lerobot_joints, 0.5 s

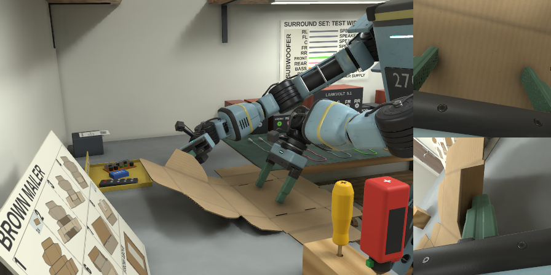R joints 69 29 -58 41 -28 46 -73, 691 -209 901, 56 81 -18, 65 -56 -51, 0. L joints 79 -3 -93 81 31 -85 92, 479 -91 838, 51 3 -86, 5 -100 0, 110. Torso joints 477. Base. Camera 888 807 1230, -25 -94 -24, -96 26 -3
{"right_j1.pos": 68.9, "right_j2.pos": 28.8, "right_j3.pos": -58.4, "right_j4.pos": 41.2, "right_j5.pos": -27.7, "right_j6.pos": 46.4, "right_j7.pos": -73.0, "right_grip.pos": 0, "left_j1.pos": 78.6, "left_j2.pos": -2.9, "left_j3.pos": -93.1, "left_j4.pos": 81.1, "left_j5.pos": 31.4, "left_j6.pos": -84.7, "left_j7.pos": 92.1, "left_grip.pos": 100, "t1.pos": 477.4, "forward.pos": 0.0, "left.pos": 0.0, "turn_left.pos": 0.0}

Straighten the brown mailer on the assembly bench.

{"right_j1.pos": 68.6, "right_j2.pos": 32.0, "right_j3.pos": -56.0, "right_j4.pos": 44.8, "right_j5.pos": -27.6, "right_j6.pos": 58.8, "right_j7.pos": -80.1, "right_grip.pos": 0, "left_j1.pos": 78.2, "left_j2.pos": -2.8, "left_j3.pos": -93.3, "left_j4.pos": 80.6, "left_j5.pos": 31.5, "left_j6.pos": -84.1, "left_j7.pos": 92.0, "left_grip.pos": 100, "t1.pos": 476.9, "forward.pos": -0.2, "left.pos": 0.1, "turn_left.pos": 0.0}
